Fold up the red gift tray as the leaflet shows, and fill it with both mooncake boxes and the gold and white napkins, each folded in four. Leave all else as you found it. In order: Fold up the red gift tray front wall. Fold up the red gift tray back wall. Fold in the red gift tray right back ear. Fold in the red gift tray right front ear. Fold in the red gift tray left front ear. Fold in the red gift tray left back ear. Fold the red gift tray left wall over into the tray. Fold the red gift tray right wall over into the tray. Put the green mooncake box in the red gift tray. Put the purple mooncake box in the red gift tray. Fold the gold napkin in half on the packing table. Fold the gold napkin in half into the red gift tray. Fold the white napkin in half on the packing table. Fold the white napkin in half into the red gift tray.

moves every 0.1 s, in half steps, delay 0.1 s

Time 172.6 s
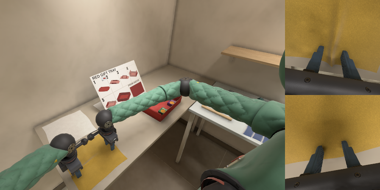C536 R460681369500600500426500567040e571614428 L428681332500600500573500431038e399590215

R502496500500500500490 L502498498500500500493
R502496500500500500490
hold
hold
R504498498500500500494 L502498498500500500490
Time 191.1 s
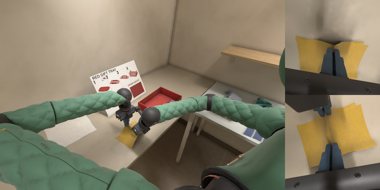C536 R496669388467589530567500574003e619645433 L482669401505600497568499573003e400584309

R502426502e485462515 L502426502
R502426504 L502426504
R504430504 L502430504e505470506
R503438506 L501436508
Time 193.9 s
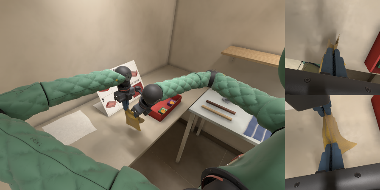C536 R496640391467589531567500574003e616605445 L481640404505600496568500573003e401571308

Re502436504
hold
hold
hold
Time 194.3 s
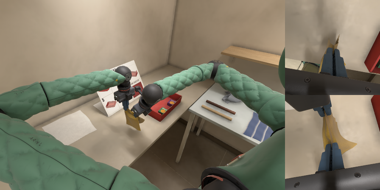C536 R496640390467589531568500574003e616592446 L481641404505600496568500573003e401571308

hold
hold
hold
hold
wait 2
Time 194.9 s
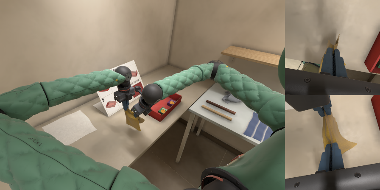C536 R496640390467589530567500574003e616592446 L481640404505600496568500573003e401571308

hold
R520484530500498500500 L520484530500498500500
R537472561500496500500e577488510 L537472561500496500500
R550468580500494502500e594484508 L548468580500494502500
R550472580e592490506 L548472580502494502500
R548476576500496498500 L546476576502496500500
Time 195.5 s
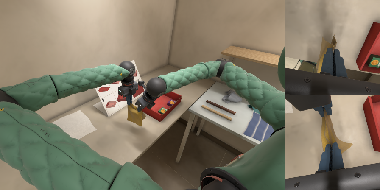C536 R501636401466589530566500576003e629590447 L487636414505600496566500575003e406568319

R548476576502496498500 L548478576
R550486576502498498500 L550488576504498498500
R554490579502500498500 L552492579504498498500
R554494577502500498500e577498492 L552494579504498496500
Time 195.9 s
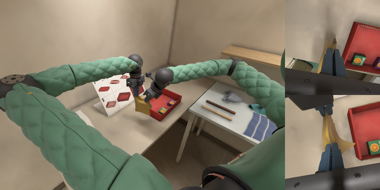C536 R511633417466589530564499577003e646588447 L496633430505600497565499576003e414567334

R556498577504500496500e573498490 L552496577504500496500e556508573
R554498577504500496500e567500489 L552496577506500498500
R554496575504500496500 L554494577506500498500
R554498577 L554498577
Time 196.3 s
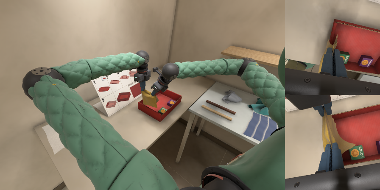C536 R522633434468589531563496577003e662587445 L507633447507600499564496576003e425567348

R554498577502500496500 L552498577504500496500
R554498577504500496500 L550498576506500497500
R552498577e551500486 L550498576
R550498574504500498500 L550496574506500498500
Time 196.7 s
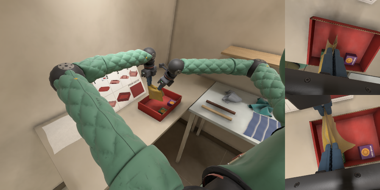C536 R534633450469589533563493577003e676587442 L518633463509600501564493576003e437569361

R550496576504500496500 L552494575
R552498577 L550496574504500496500
R550496574504500496500 L550498574504500496500
R550496574e529502488 L550498574506500497500
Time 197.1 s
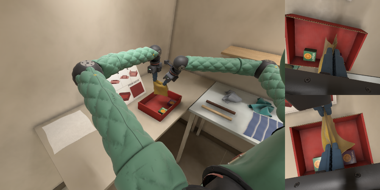C536 R544633467471589535563490577003e686587438 L529633479510599503564491576003e452570372

R548496574504502496500e527500490 L550498574
R550494572e523502492 L550496574506500498500
R549502568504500496500e519508492 L548504570506498497500
R534530547511500491500 L532530545513498491500
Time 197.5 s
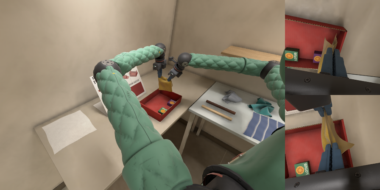C536 R555633482473589537563488576003e693587435 L540633495512599505564488576003e468573382

R516562521517500487500 L514562519517500487500
R500576502519500484500 L498576504519500484500
R498568500519500486500e477522510 L498568502519500486500
R500540498513500489500e481512508 L502540500513500491500
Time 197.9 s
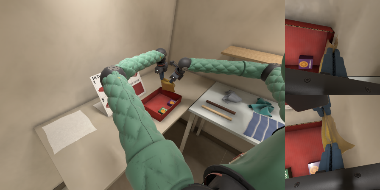C536 R560644490479587545562476575003e694590435 L545644502520597515562476574003e469582383

R504514496e488512505
Re492510503
hold
hold
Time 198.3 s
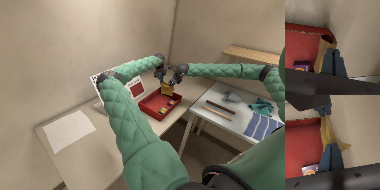C536 R561649490483585550560469573003e693591435 L546649503524595520562469573003e467585382

hold
hold
R496496498 L496496496
R494496496 L494496496
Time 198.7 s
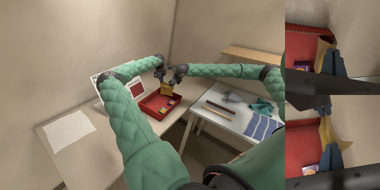C536 R560649490483585550560469573003e692592435 L545649503524595520561469573003e467586382

hold
hold
L498496498
hold
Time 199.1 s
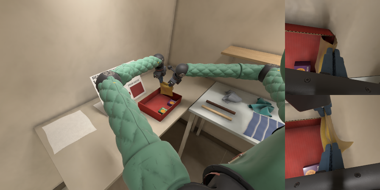C536 R559649490483585550560469573003e692592436 L544649502524595520561469573003e466586382

hold
hold
hold
hold
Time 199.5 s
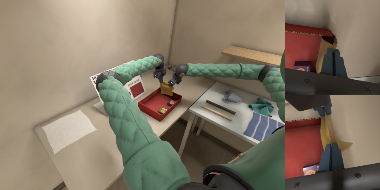C536 R559649490483585550560469573003e692592436 L544649503524595520561469573003e466586382

hold
hold
hold
hold
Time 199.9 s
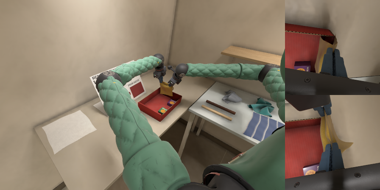C536 R559649490483585550560469573003e692592436 L544649503524595520561469573003e466586382

hold
hold
hold
hold
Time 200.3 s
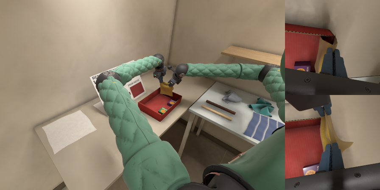C536 R559649490483585550560469573003e692592436 L544649503524595520561469573003e466586382

hold
hold
R497510494 L497510494
R495524490 L493524489
R486530477 L484530477
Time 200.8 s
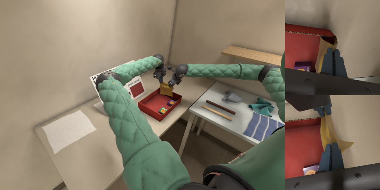C536 R559651489483585550560469573003e692592436 L544651502524595520561470573003e466586382

R475528464 L475528462
R470530453e471520512 L470530453
R470534453e469522511 L472534452
R476540456e471526510 L476540456
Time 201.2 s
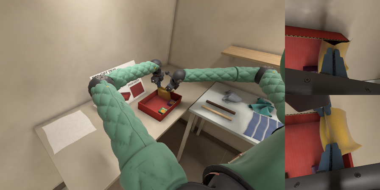C536 R554658482483585550560469573003e688595437 L539658495524595520561469573003e459589378

R478546454e469526509 L478542456
R480548454 L478548456
R478546456 L478546456
R481540462 L479540462
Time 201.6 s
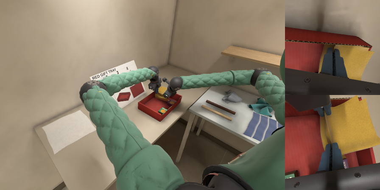C536 R550668474483585550560469573003e684599438 L535668487524595520561469573003e451593373

R483534468 L483534468
R486526475 L486528475
R490520479 L490520479
R495510488 L493510487
